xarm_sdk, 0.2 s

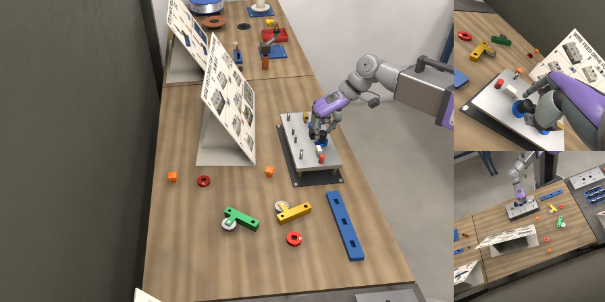R 384 -537 113, 1 0 -100, 99 -13 1, 8, tips 3 28 122, 27 67 123, 6 34 81, -8 30 75, -18 32 65. Base. Camera 815 267 834, -12 -74 -67, -98 20 -5
arm.set_servo_cartesian([383.7, -536.6, 113.1, 179.6, 0.0, 82.5])
arm.set_gripper_position(71)
arm.move_thumb(2.9, 27.7, 121.7)
arm.move_index(27.2, 66.8, 122.9)
arm.move_middle(6.0, 34.0, 80.8)
arm.move_ring(-8.4, 30.0, 74.6)
arm.move_little(-17.6, 31.5, 64.7)
base.move(0.0, 0.0, 0.0)

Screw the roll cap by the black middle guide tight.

arm.set_gripper_position(1)
arm.move_thumb(0.7, 36.8, 121.2)
arm.move_index(29.5, 57.8, 121.9)
arm.move_middle(5.9, 34.0, 80.8)
arm.move_little(-17.5, 31.6, 64.5)
